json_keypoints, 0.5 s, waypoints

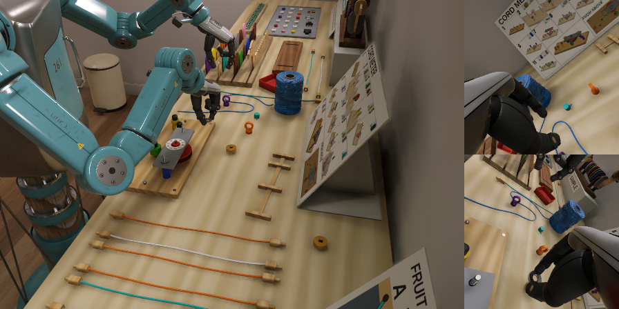R 466 -22 113, 1 0 -100, 76 65 1, 6, tips 15 33 124, 16 63 125, 7 44 63. L 536 180 175, 0 0 -100, -95 30 0, 17, tips 15 -25 124, 15 -69 126, 7 -44 74. Base. Camera 376 -909 643, 14 79 -59, 98 -18 -1
{"right": {"points": [464.9, -22.1, 232.9, 456.2, -30.3, 112.8, 475.9, -13.7, 113.0], "thumb": [15.3, 33.0, 123.8], "index": [16.2, 63.2, 125.1], "middle": [6.8, 44.3, 62.9]}, "left": {"points": [536.3, 180.9, 294.6, 518.7, 185.8, 174.5, 553.9, 174.8, 174.6], "thumb": [15.2, -24.5, 124.3], "index": [15.2, -68.9, 125.8], "middle": [6.5, -43.8, 73.9]}, "base": [0.0, 0.0, 0.000]}

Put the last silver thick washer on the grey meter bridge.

{"right": {"points": [400.3, 0.8, 228.6, 393.1, -5.7, 108.6, 408.4, 7.3, 108.6], "thumb": [17.3, 43.0, 120.8], "index": [17.4, 52.8, 122.0], "middle": [6.8, 45.3, 62.9]}, "left": {"points": [536.3, 180.8, 294.6, 518.9, 185.7, 174.6, 553.6, 174.9, 174.6], "thumb": [15.5, -25.1, 124.3], "index": [15.1, -68.7, 125.7], "middle": [6.5, -43.9, 74.1]}}
